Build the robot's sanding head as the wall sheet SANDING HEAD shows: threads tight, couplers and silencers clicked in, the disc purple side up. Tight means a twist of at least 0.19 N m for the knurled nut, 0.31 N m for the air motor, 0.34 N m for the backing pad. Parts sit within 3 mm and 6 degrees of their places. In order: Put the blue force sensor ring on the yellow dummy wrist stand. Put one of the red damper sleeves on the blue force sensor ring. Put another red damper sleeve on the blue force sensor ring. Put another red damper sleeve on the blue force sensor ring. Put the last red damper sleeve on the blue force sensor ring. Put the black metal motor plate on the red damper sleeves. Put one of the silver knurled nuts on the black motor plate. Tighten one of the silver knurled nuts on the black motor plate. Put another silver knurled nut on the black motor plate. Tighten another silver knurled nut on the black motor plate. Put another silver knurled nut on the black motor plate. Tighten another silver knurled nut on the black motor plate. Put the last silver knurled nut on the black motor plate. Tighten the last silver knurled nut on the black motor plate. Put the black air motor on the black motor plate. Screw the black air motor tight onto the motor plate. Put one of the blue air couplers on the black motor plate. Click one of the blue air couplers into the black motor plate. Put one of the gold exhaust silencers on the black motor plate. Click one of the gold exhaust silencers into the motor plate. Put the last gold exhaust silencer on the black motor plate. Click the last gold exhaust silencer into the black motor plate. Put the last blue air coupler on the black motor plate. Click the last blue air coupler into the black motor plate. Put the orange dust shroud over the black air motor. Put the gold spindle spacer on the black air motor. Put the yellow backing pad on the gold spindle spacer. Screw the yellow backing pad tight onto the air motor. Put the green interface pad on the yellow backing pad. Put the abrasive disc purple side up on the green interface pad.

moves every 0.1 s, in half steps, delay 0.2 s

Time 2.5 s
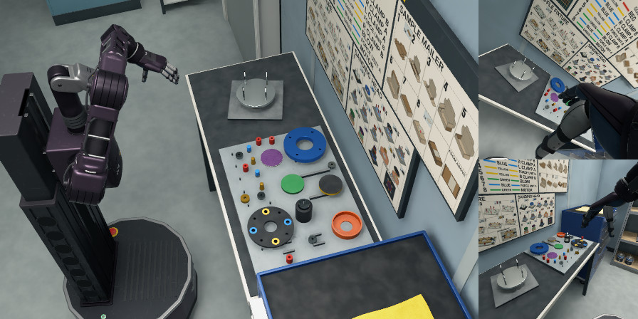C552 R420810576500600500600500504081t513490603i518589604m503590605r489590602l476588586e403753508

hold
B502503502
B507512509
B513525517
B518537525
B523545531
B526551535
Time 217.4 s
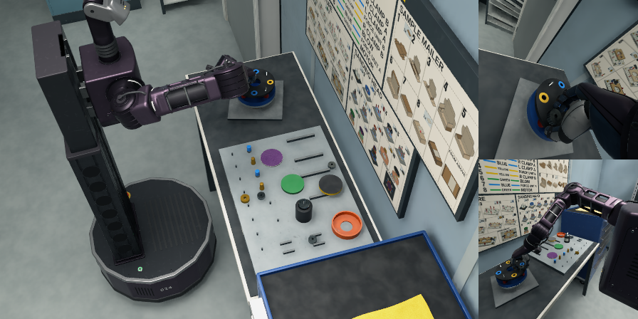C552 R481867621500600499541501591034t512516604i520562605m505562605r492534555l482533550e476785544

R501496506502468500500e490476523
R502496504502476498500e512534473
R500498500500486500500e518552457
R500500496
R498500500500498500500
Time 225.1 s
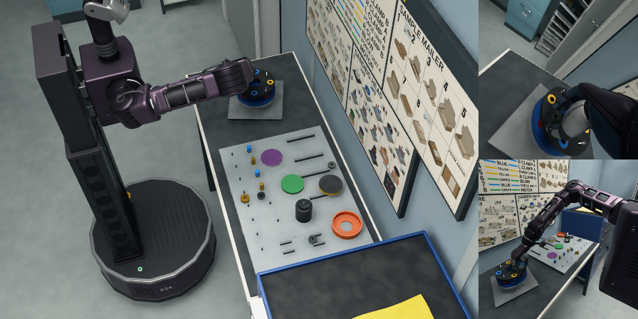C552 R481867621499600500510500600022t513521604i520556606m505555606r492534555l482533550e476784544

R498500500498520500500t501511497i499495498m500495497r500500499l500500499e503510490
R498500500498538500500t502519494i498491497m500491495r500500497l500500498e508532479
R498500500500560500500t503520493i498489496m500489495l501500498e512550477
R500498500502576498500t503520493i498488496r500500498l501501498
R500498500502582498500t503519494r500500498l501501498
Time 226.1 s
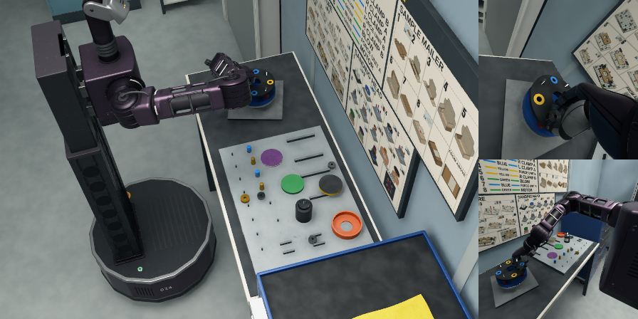C552 R482867621499600500583500555018t512523604i520553605m506553605r492534550l482534545e478796548

R498498500498582500500e466442596
R498498500498582498500r500501499l500501499e460448593
R500498500500582498500e466476575
R500498498500582500500e466484569
R500498498500582500500e460480569
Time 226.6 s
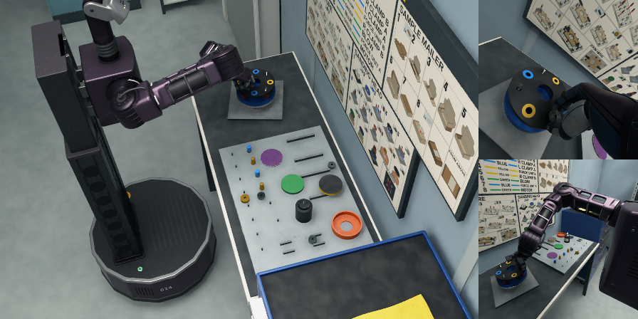C552 R481867620500600500599500487017t512523604i521553605m506553605r492534548l482534543e471786570

R500498498498576500500t504521493r499501499e459482563
R500498498500562500500e466488547
R500498498500542500500e477494532
R500498498500522500500e489496517
hold
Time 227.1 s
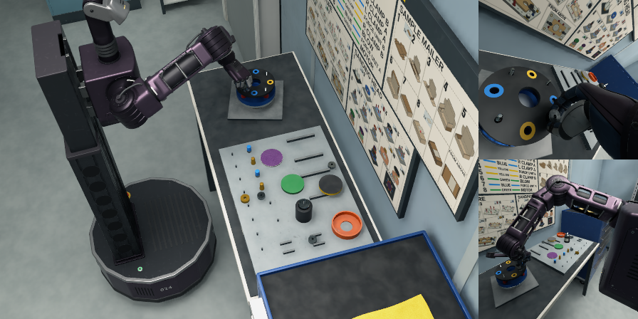C552 R481867620500600501573500431018t512523604i521553605m506552605r491535547l482535543e462783583

hold
hold
Rt503513496i498494498m499495498r500501500
Rt500502500i500499500m500499500r500501500
Rt500498500i500502500m500502500r500499500
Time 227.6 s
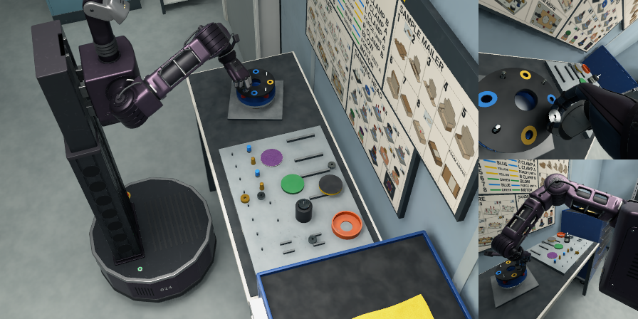C552 R481867620500600500568500427018t512522604i521553605m506552605r491535547l482535543e462783584

Rt500497500i501504500m501504500r500499500
Rt500494500i500509500m500510500r500499501l500500501
Rt500494500r500500502l501498502
Rt500497500i499505500r500499505l500498504
Rt500501500r500499504l500499503
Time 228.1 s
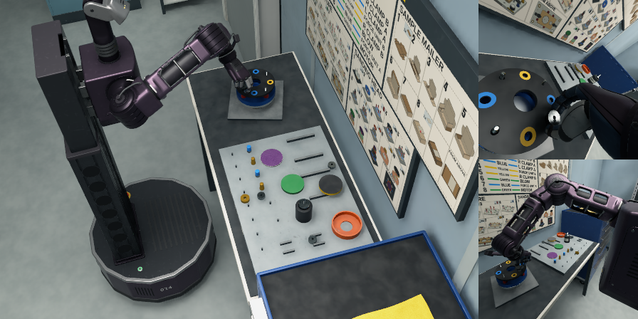C552 R481867620500600500568500427033t512515605i521561605m506561605r491535548l482534544e462783584

R498500502500494500500
R498500500500476500500r500500502l500500501e511502483
R500500500500454500500l500500501e525506466
R500500500500432500500r500500502l500500501e536510447
R500498502500416500500r500500502l501500503e542516433
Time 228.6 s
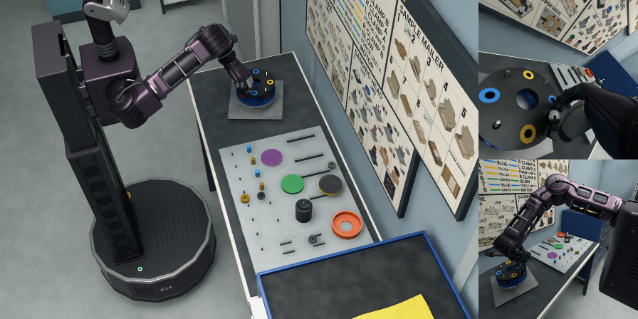C552 R481867620500600500579500439034t512516605i520563605m506563605r491534553l482533547e464783580

R498500502500408500500e536508429
R498498502502406500500e528496430
R496498502502406500500e524494428
R496498502500408500500e529516416
R498500500500408500500e532536404
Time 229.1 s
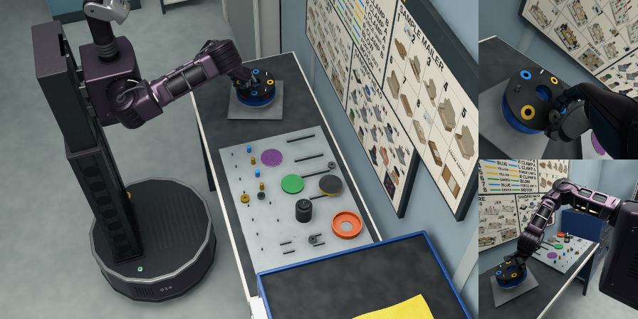C552 R481867620500600500599500513034t512516605i520563605m506563605r491534555l482533550e472784563

R500500500500408500500e523528412
R500500500502408500500e510504433
R498500502500408500500
R498500502500406502500e494470475
R498500502500418502500e488462503
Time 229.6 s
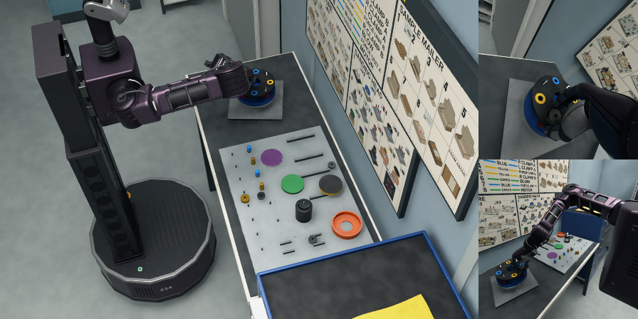C552 R481867621500600499558500581034t512516605i520563605m506563605r491534555l482533550e476787545

R500498502502442502500e484458521
R502496504502464500500e483460533
R502496504502474498500e500500500
R500498502500484500500e510526479
R500500498500492502500
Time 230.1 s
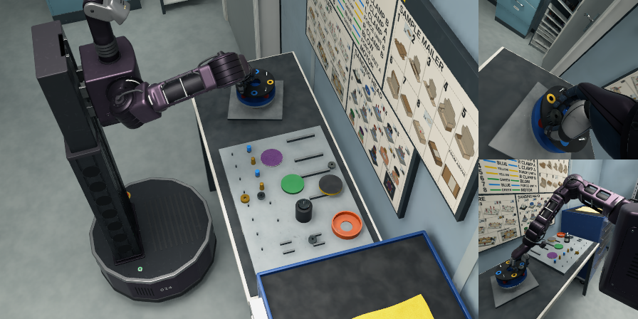C552 R481867621500600500513500599034t512516605i520563605m506563605r491534555l482533550e474780548

hold
hold
hold
Rt500506500i500495500m500495500
hold
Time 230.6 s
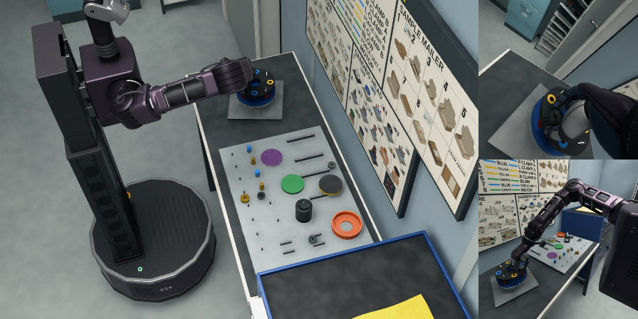C552 R481867621499600500509500600034t512516605i520563605m506563605r491534555l482533550e475783545

Rt500505500i500495500m500495500
Rt500505500i500494500m500495500
Rt500500499i500494500m500495500
Ri500494500m500495500
R498500502498506498500t501507498i499497499m500497499e500494504
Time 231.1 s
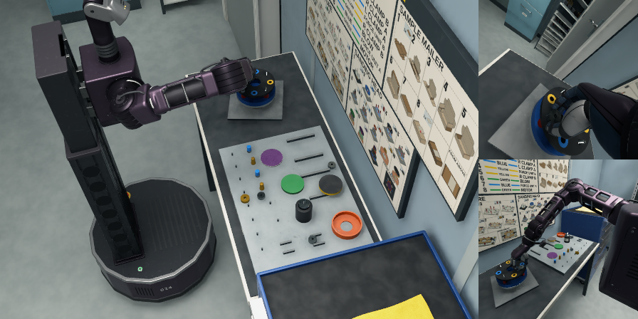C552 R481867621499600500509500600021t512522605i520555606m506556606r491534555l482533550e475783545

R496500500498520500500t502517496i499495498m499495497r500500498l500500498e502506494
R496500500498538500500t502524493i498491497m499492496e510532477
R498500500500560500500t502521493i498491497m499491496r500500497e515556469
R500500500502576498500i498490497m500489496l501500498e513556483
R502498502502582498500t504519494r500500498
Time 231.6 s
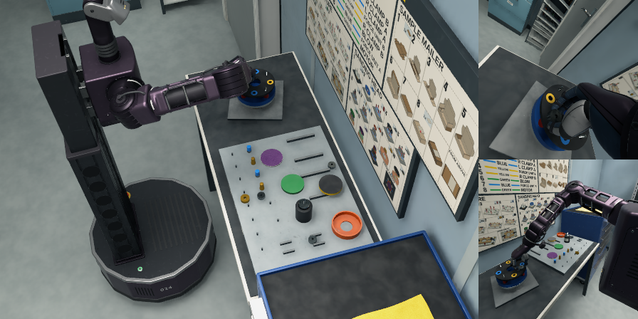C552 R481867621499600499533502594017t511525604i520554606m505555605r492534553l482533548e477788542

R502498502500584500500i498488496r500500498l500500498
R500500502500584500500e500514546
R500500500500582500500t503520493i498489496m500491496r500500498l500500498e495502560
R500500500500582500500e488484571
R500500500498582500500t503521493r500501498l500501498e477462586
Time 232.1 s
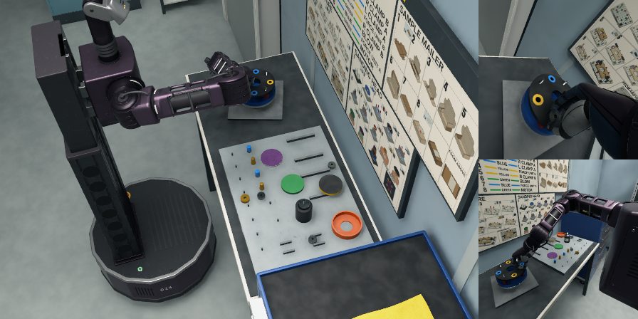C552 R481867620499600500587501549017t512524604i520554605m505554605r492533550l482533546e478795549

R500500500498582498500e464444597
R500500500498582498500e462454591
R500500498500582500500e470482572
R500500498500582500500i498490497r500501499l500501499e468488566
R500500496498582500500e462484567
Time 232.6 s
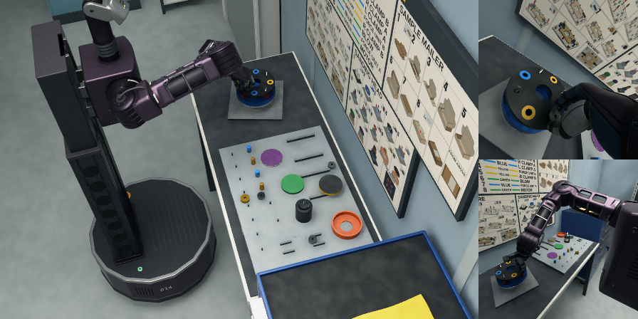C552 R481867620500600501598501479017t512523604i520553605m505553605r492534548l482534544e471786570

R500500498498576500500e461484563
R500500498500562500500e466488547
R500500498500542500500e477494530
R500498498500520500500e489498513
Re498498504
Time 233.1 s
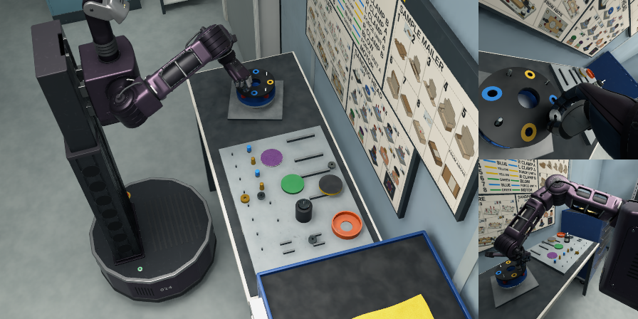C552 R481867620500600501570500429018t512523604i520553605m505553605r492535547l482535543e462783583

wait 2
Rt502518494i499492497m500494497r500501499
Rt501508498i499497499m500497499
Rt500499500i500501500m500501500r500499500
Rt500497500i500503500m500503500r500499501
R500500498t500496500i500505500m500505500
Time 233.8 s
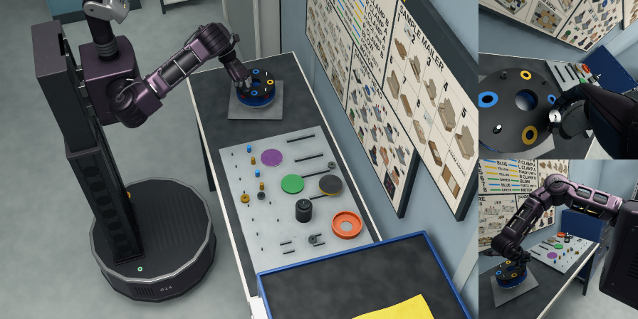C552 R481867620500600500568500427020t512522605i520554605m505554605r492536547l482535543e462783584

Rt500494499i500508500m500508500r500500502l500499503
Rr500499505
Rt501498500r500499504l500499505
hold
R498500500500486500500r500500503l501499503e507502491
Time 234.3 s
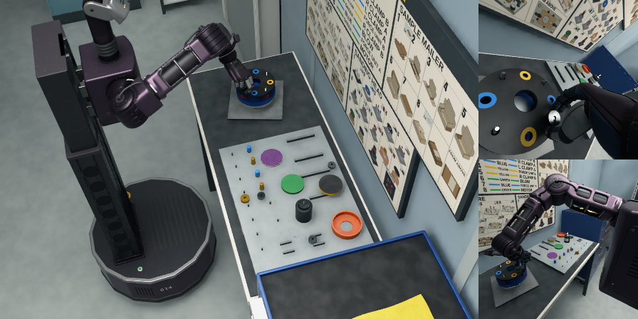C552 R481867620500600500568500427035t512515604i520562605m505562605r492534552l482534546e462783584

R498500500500466500500t500501500r500500502l500500501e516502477
R500500500500442500500r500500502l500500501e528506458
R500500500500422500500r500500502l500500501e539514439
R498500502500410500500e540514429
R498498502502408500500e530500432
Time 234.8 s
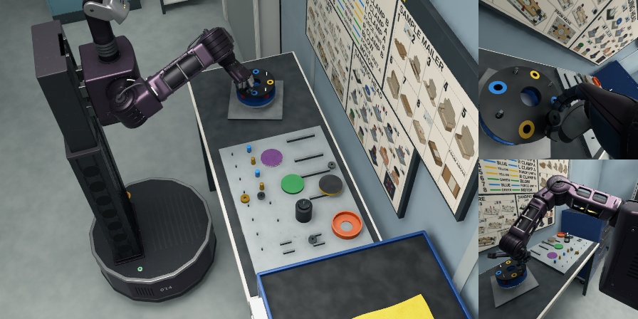C552 R481867620500600500590500457034t513516604i520563605m505563605r492534555l482533550e467784576

R498498502500408500500e526496432
R498498502500408500500e526504424
R498500502500408500500e532530408
R498500500502408500500e528534406
R500500500502408500500
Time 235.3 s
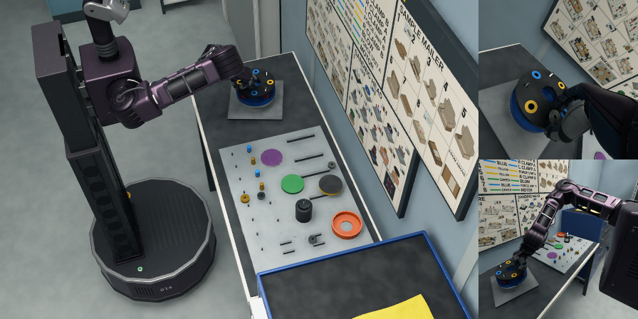C552 R481867621500600499596501529034t513516604i520563605m505563605r492534556l482533550e473785562

R498500502500408500500
R498500502500408502500
R496500502500408502500e491464489
R500498502502428502500e487462511
R502498504502454500500
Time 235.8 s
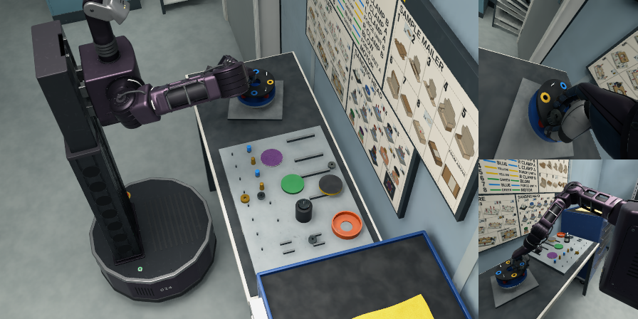C552 R481867621500600499537501593034t513516604i520563605m505563605r492534556l482533550e476784545

R504498504502472498500e488470527
R500498502500478500500e500500502
R500498502500486500500e507514489
hold
hold
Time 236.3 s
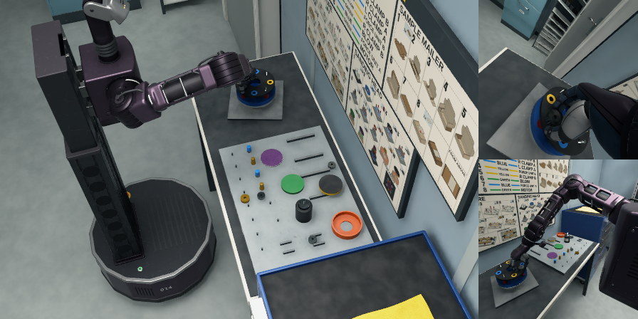C552 R481867621500600500511500599034t513516604i520563605m505563605r492534556l482533550e474779548

hold
Rt500505500i500495500m500496500
hold
Ri500495500m500496500
Rt500504500i500495500m500496500
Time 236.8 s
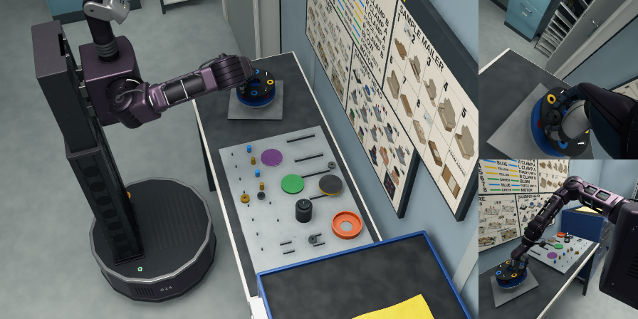C552 R482867621500600500509500600028t513519604i520559605m505560605r492534556l482533550e474781547

Rt500504500i500495500m500496500
Rt500499500i500495500m500496500
Ri499500500m500496501
Rm500496501
R498500500500504500500m500495500e498498502
R496500500500516500500t500505499i500497499m500498498e500502496
